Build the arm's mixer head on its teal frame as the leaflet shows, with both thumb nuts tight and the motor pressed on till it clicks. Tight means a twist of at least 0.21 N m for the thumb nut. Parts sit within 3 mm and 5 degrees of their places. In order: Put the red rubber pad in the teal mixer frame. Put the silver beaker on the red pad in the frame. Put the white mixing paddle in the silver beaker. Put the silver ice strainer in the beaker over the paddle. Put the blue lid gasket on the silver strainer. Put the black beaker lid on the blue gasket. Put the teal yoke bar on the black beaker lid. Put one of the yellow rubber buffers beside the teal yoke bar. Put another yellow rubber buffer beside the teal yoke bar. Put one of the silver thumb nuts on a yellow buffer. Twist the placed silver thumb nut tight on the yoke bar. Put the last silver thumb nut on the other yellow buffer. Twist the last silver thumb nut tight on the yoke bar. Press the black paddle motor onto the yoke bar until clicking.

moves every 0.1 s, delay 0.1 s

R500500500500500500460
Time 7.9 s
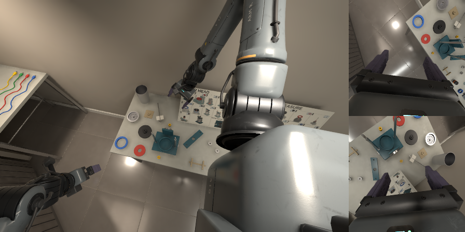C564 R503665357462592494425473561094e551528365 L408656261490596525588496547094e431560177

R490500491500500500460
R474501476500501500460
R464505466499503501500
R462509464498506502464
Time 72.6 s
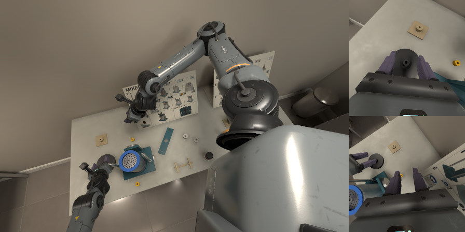C564 R440660326441581506510500600034e537584372 L399702278458571556580500560058e439604181

L499511499
L500503500
hold
L500500500500500500460
L500500500500500500460
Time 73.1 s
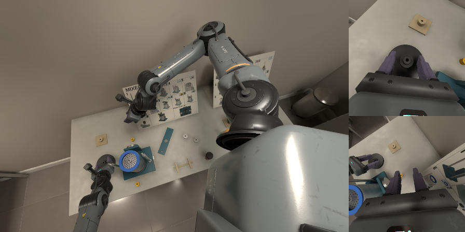C564 R440660326441581506510500600034e536584372 L399707278458571557580500560058e441607183

L500500500500500500460
hold
L500500500500500500460
L500500500500500500462
hold
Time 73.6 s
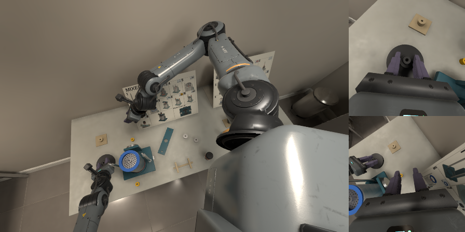C564 R440660326441581506510500600034e536584372 L399707278458571557580500560035e441608183

hold
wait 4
L500485500
L500469500e488478489
L499457498e485469485
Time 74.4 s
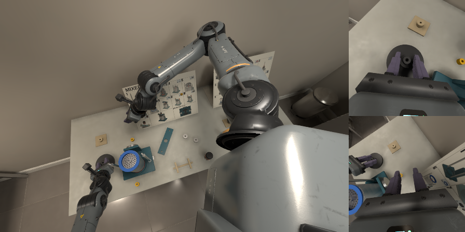C564 R441660326441581506510500600034e536584372 L399702278458571557580500560035e440606181

L501451497500501500500e485466482
L503447496
L503446496
L503447497
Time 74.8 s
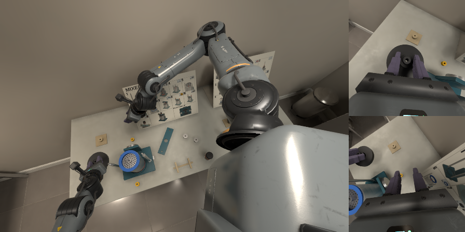C564 R440660326441581505510500600034e537584372 L400680277458571557580500559035e434591174

L503447497
L505446497
L508447497e497466489
L516452497
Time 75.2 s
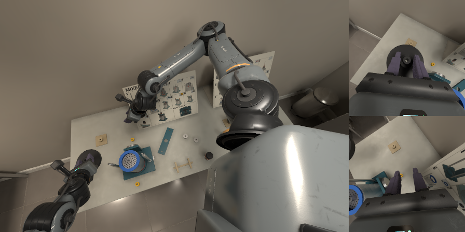C564 R440660326441581505510500600034e537584372 L402657275458570557581500559035e431578166

L526458498
L539470499
L548482500
L552493501
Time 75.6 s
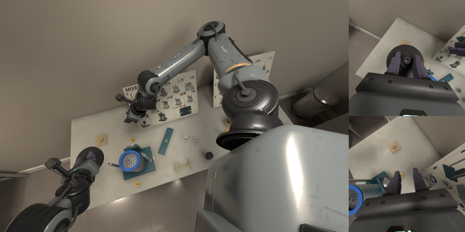C564 R440660326441581505510500600034e537584372 L416641274458571557581500559035e431567163

L553499502e499497520
L553504502e500500526
L550508503e501504531
L537516504
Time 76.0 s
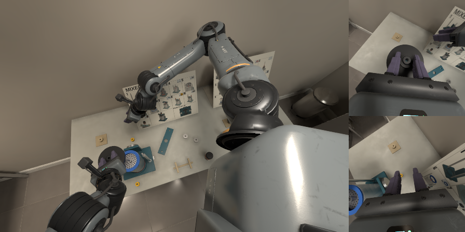C564 R440660326441581506510500600034e536584372 L439641274458570557581500559035e431566171

L521522505500501500500
L509516503
hold
hold
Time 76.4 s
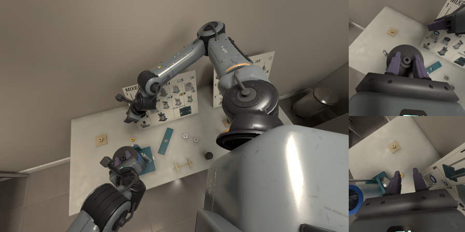C564 R440660326441581506510500600034e536584372 L447648276458570557581500559035e432571179

hold
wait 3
L499504500
L499507500
L500508500
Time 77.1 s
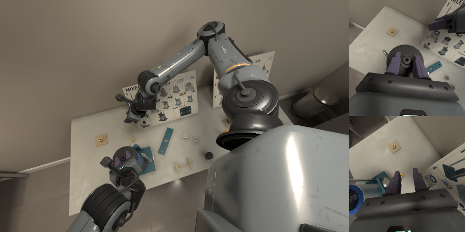C564 R440660326441581506510500600034e536584372 L447649276458571557581500559035e432572178

L500508500
L500509500
L500509500
L500505500
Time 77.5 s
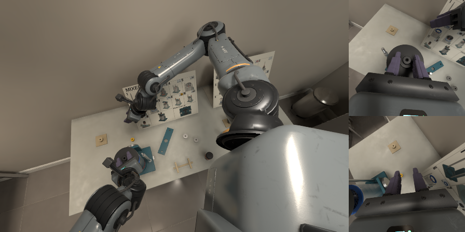C564 R440660326441581506510500600034e536584372 L447653276458571557581500559035e432574178

L500501500
hold
hold
L500511500
L500522500
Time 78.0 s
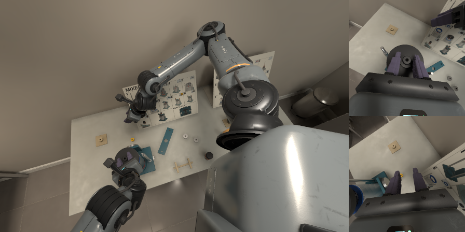C564 R440660326441581506510500600034e536584372 L447654276458570558581500558035e432575178

L501521500
L500514500
L499506500
L500502500
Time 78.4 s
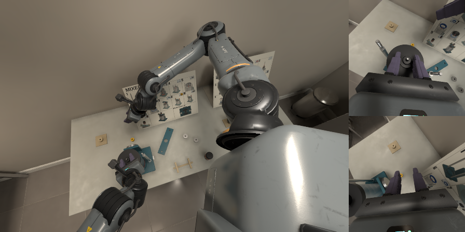C564 R440660326441581506510500600034e536584372 L447662276458571557581500559035e432579178

hold
hold
L500501500499500500520
hold
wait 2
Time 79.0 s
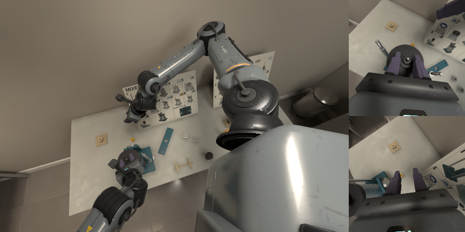C564 R440660326441581506510500600034e536584372 L447662276458571557581501559035e432579179

hold
L500500500
hold
hold
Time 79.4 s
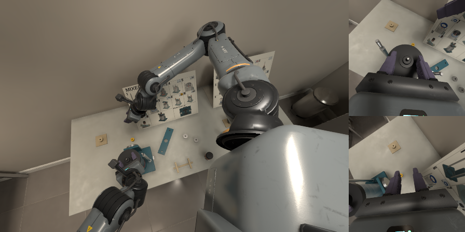C564 R440660326441581506510500600034e536584372 L447662276458571557581501558055e432579179

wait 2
L500489500
L499478500e499487500
L499475500e499485501
L500474500
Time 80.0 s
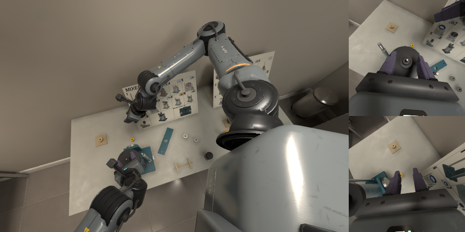C564 R440660326441581506510500600034e536584372 L447657276458571557581501558055e432577178

L500466502
L499462504
L499475504
L499492502
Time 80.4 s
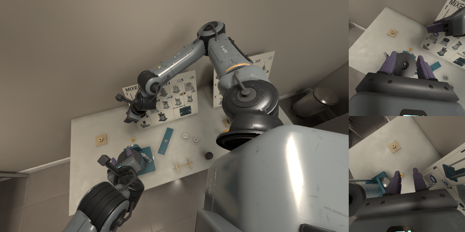C564 R440660326441581505510500600034e536584372 L447643277458571557581501558055e432569179

hold
hold
L500500500
R500497500e500496500 L500497500e500496502
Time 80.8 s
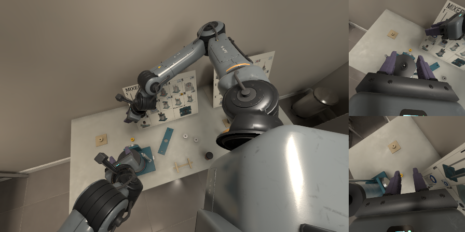C564 R440660326441581506510500600034e536584372 L446641277458571557581501559055e432568180

R500492500e500491500 L500492500e500491502
R500487500e501486500 L500487500e500486501
R500482500e501482500 L500483500e500482501
R500478500e500479500 L500478500e500479501
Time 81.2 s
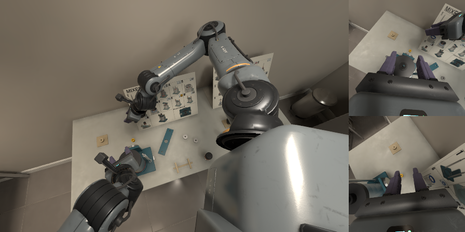C564 R439662325441581505509500600034e534587372 L445643276458571556580501559055e431570179

R500476500e500479500 L500475500e500478501
R500476500e500479500 L500476500e500478501
R500480500e500480500 L500481500e500481501
R500481500e500481500 L500482500e500481501
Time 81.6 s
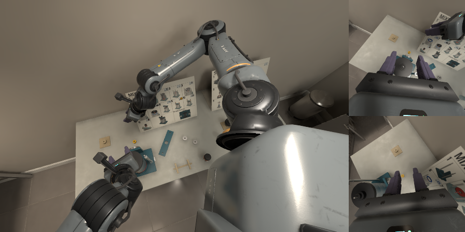C563 R438653327441581506510500600034e534579373 L444634278458571557581501558055e428562181

R500482500e501482500 L500482500e500482501
R500481500e501481500 L500480500e500481501
R500482500e500481500 L500481500e500481501
R499482500e500482500 L500482500e500482501
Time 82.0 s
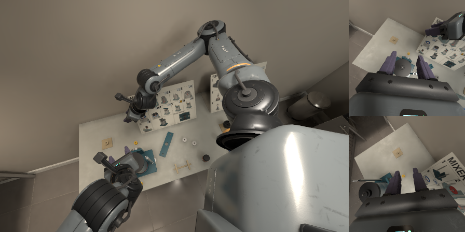C564 R440656325441581506510500599034e536582370 L445637276459571557581501558055e430565179

R500481500e500481500 L500481500e500481501
R500482500e501482500 L500483500e500483501
R500482500e501481500 L500482500e500483500
R500480500e500479500 L500479500e500480500
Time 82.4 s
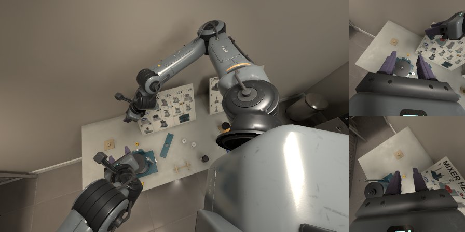C564 R439657324441581506510500600034e535583370 L445638275458571557581501558055e430566178

R499479500e500479500 L500479500e500479501
R500478500e500479500 L500479500e500479501
R500480500e501480500 L500481500e500481501
R500481500e501480500 L500480500e500480501
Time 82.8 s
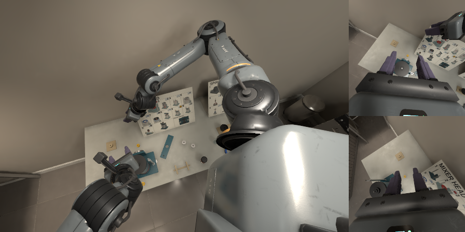C564 R442654324441581505509500600034e537580371 L448635275458571556581501559055e434563178

R500481500e500479500 L500480500e500479501
R500482500e500480500 L500482500e500482500
R500487500e500483500 L500487500e500486500
R500493500e500489500 L500493500
